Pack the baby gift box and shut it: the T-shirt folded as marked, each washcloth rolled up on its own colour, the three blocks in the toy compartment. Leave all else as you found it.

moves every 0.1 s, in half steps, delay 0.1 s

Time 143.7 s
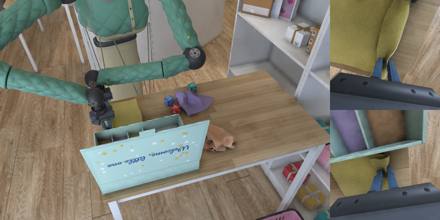C542 R413734474512599504404513476015e299622475 L408737511509599507405511472015e525668531

R507500504500500500496e514500492 L509500504500500500496
R507500504 L509500504
R505500505 L509500504
hold
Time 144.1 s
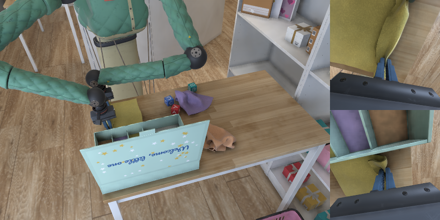C542 R414734474512599504404513476007e300622473 L410736511509599507405510472006e527667531

R501498504 L505500503
hold
R501500504
hold
hold
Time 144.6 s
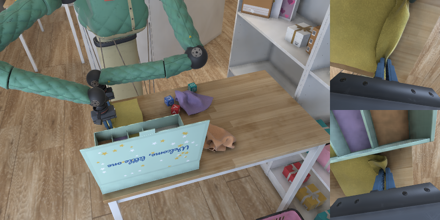C542 R414734474512599504404513476006e301622473 L410737512509599507405510472006e528667532

R503488503495500512500 L503488503496500509500
R505476505494500522500 L505478503493500521500
R510472506492500525490 L509474504493500527490e553500527
R510474507493500527500 L510476506493500527500
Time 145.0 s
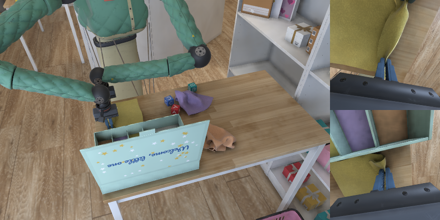C542 R415731475503600501403503476006e305622471 L411734512499600504404501471005e532668534

R508478508493500527500 L510478506492500525500
R510480506493500527500e567494467 L508482508492500525500
R514486504492500529500e583498464 L512486507492500529500
R521488507490500532500e594502463 L519490507490500532500
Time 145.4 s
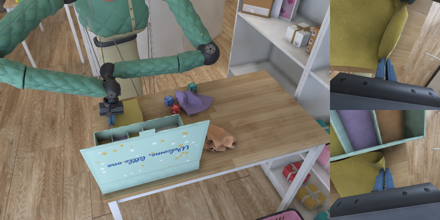C542 R418726476483599496404483476004e316621465 L413730512480598499406481472004e543669541

R523490508491500534500 L523492508491500534500
R523494508491500534500 L521494509491500534500
R521498507490500532500 L521498507490500532500
R517502508490500532500 L517500508490500532500
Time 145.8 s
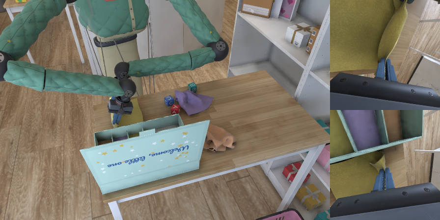C542 R423725477461591490411459478004e336622458 L417729513458590493413457474004e557673556

R514508506490500532500 L515508508490500532500e546514568
R515512508492500531500 L513514509492500529500
R514516506492500529500 L512518507492500529500
R510518506491500527500 L512520505492500529500
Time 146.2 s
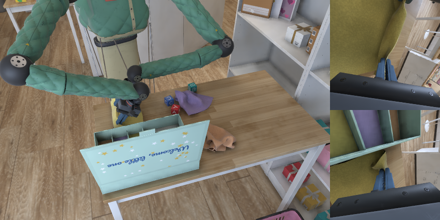C542 R427727478441579485423439481004e354625455 L420731515439578488425438478004e567677571

R505512505495500518500 L507514504495500520500
hold
R499498502
hold
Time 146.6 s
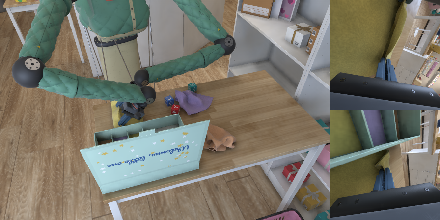C542 R429729479433572482430431483004e364629455 L421734515431571486432429479004e571679579

L499498502
hold
R501498502 L503498503498500501500
R501500502
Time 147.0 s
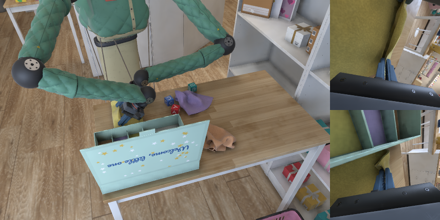C542 R429729479434573482429431483004e364629455 L421734515431571486432430479004e571679579

hold
hold
hold
R502494501499500502500 L501494502501500502500
R505490503497500505500e524492497 L503490503499500504500
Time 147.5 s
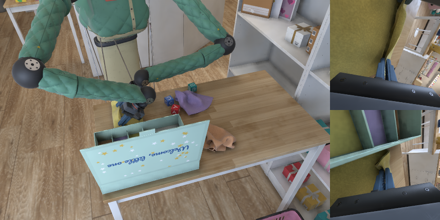C542 R429729479434573482429431483004e364629455 L421734515431571485432429480004e571679580

R507490502498500507500e534488497 L505490503497500505500
R509492504e536484496 L505494505497500505500
R509496504499500504500e536484496 L505496505499500504500
R507496504e534484497 L505496505
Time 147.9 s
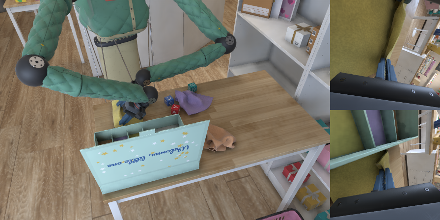C542 R431728479431570481432429484004e369626454 L423733515429568484434427481004e573679581

R509496504 L505498503
R510496506499500502500 L505498503499500502500
R508498506 L505498505
R507498504 L504498505
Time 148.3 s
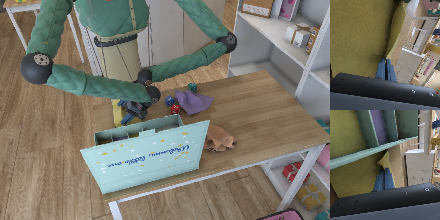C542 R433728480430569481433428484004e374624454 L424733515428567484435426481004e574678583

R507502504 L504502505
R507506504 L504504505
L503504503
hold
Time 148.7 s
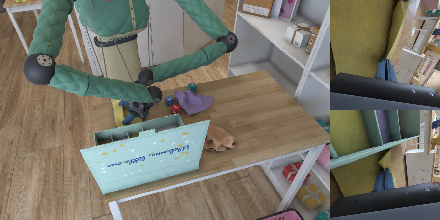C542 R434729480430569481433427484004e376626454 L425733516428567484435426481004e575678584

hold
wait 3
L496498501
hold
hold
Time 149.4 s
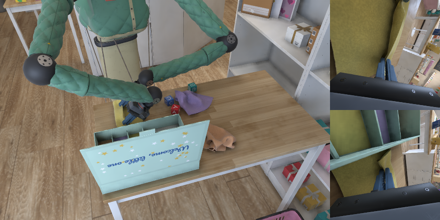C542 R434729480430569481433427484004e376626454 L425734516428567484435426481004e575678584

hold
R498496501500500500514 L499494502501500502514
R498494501500500500516 L499492502501500502516
R496492501 L496492501
R499492502 L498494501
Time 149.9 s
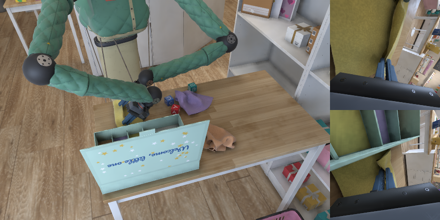C542 R434729480430569481433428484017e376625454 L425733516427567484436426481015e575678584

R509494504501500498500 L507494504501500496500
R518496505502500493500 L519496507502500491500
R521496507502500491500 L521496509502500491500
R519496507502500491500 L519496507502500491500
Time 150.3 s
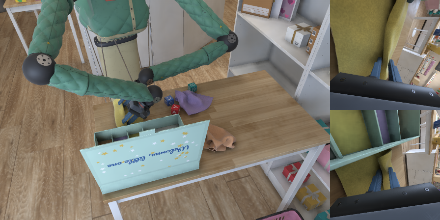C542 R436728480431571482431429484020e376625454 L427732516429569485434428480020e576676584

R514494506502500491500 L512494507502500491500
R510492506503500489500 L508492506503500489500e504480476
R505490503507500479500 L504490505507502479500
R501486502508500471500 L501486502508502471500
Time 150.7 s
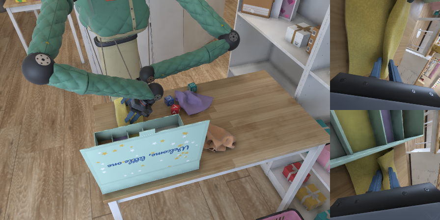C542 R439727481437575483427434482020e375625454 L430732517434574486429433479020e577674582

R498482501509500466500 L496482501509500466500
R499478502509500464500 L496480501511500464500
R499480502509500464500e423488505 L498482501511500464500
R497486503509500466503e421490508 L500486500509500466503
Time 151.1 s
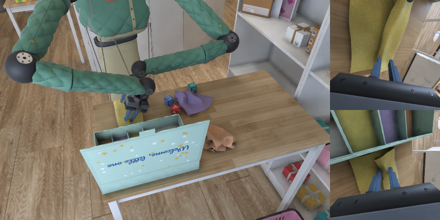C542 R439724481456589488413455479020e359622454 L431728517453588492415453475020e572670569

R496490501510500468500e422496511 L498490501510500468500
R489494499510500468507 L492494500510500468504
R480498495508500469500 L481498497508500469500
R471500494508500469503 L472500495508500469504
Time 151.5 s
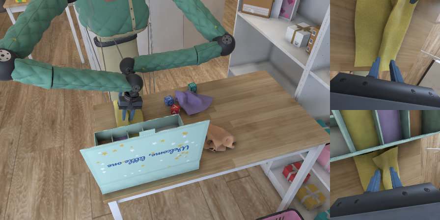C542 R437723481479598495405478476027e341620456 L430727517475597498407476473026e563665554

R464502491508500471500 L467500493508500469500
R458502491508500471504 L462500492508500469503e415484426
R454502490508500469500 L458500491508500469500e405484427
R454500490508500471500 L457498489508500471500e406488437
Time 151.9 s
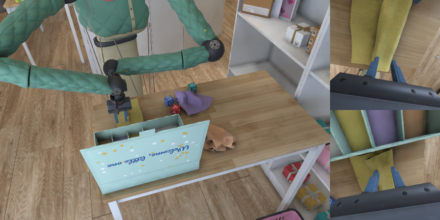C542 R429724478501600501403502476034e318620464 L423727515498600504404500472033e546663538

R471498494505500482500 L472498495505500482500e440494465
hold
hold
hold
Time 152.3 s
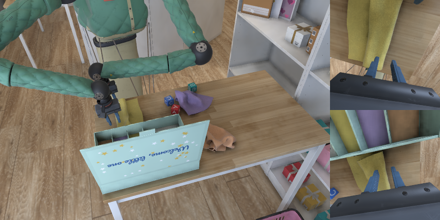C542 R422725476516599505404516476034e305619470 L417727513513599508405514472033e533661530

hold
hold
L496498501
R497496505
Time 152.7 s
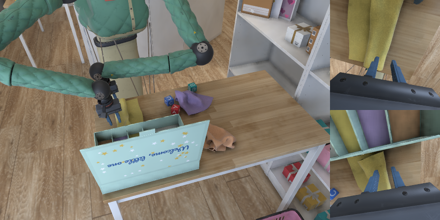C542 R422725476515599505404516476034e304619471 L418727513512599508405514472033e533661530

L501498502
hold
hold
hold
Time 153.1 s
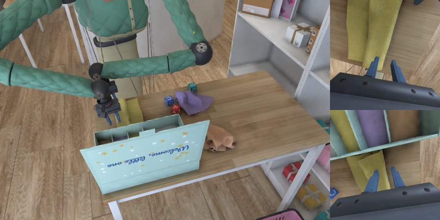C542 R422725477515599505404516476034e304619471 L417727513512599508405514472033e533661530

R527500509498500507504 L526498511498500507500
R552502516495500512509e580512461 L549498519497500513506
R564502520496500516500 L559502519496500516500
R555504518496500516510 L552506516496500514500
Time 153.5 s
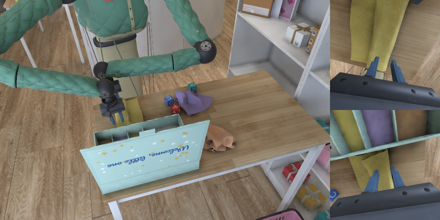C542 R427725478511599503404512476038e312620466 L422728515508599507404509472033e541661534

R537506513496500516500 L537510514496500514500
R521508509496500514500 L522512511496500514500
R512514507 L512516507
R505522505499500502500 L507522504499500502500e511504511
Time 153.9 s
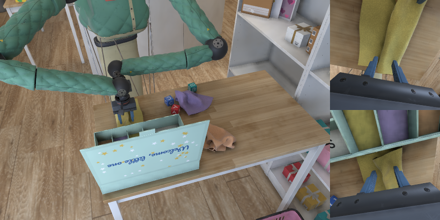C542 R437727480500600501403500476048e327623461 L431730518497600504404498472039e553663544

R503526503 L505526503
R504524505 L504524501
R504516505e513504496 L503516503
R502506501500500500491e510502497 L501508504500500500493
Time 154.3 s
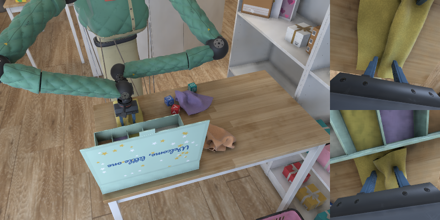C542 R437732481499600500403499476048e330626461 L432736518496600503404497472039e554664546

R498500501e502502499 L499504502
R492500500500500500490 L494502502500500500486
R489500499498500501490 L494502500
R489500499500500500490 L494502500500500500490
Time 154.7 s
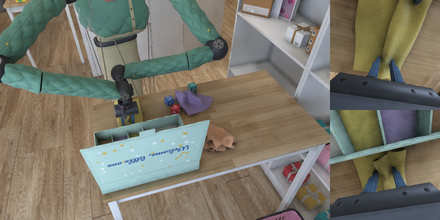C542 R437733481499600500403499476038e330626460 L431737518495600503404496472026e554665546

R490500501500500500490 L494502500500500500490
R489500499500500500490 L494502500499500498494
R491500498500500500492 L492502500
R491500498500500500491 L492502500500500500494
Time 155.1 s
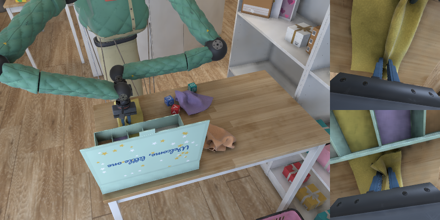C542 R435733480498600500403499476018e328626461 L430736517495600503404496472012e552666545

R492498500500500500495 L492502500
R492498500 L492502500500500500495
R492500502 L494502502500500500495
L496502501500500500495
